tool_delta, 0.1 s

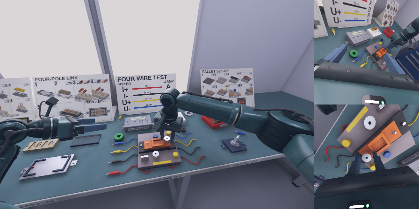R 46 393 355, -1 100 1, -94 -1 35, 35. L -242 294 343, 67 40 62, 74 -28 -62, 110. Base. Camera 459, 0 51 86, 100 0 0

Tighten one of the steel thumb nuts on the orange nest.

R500500500500499442500 B500500500
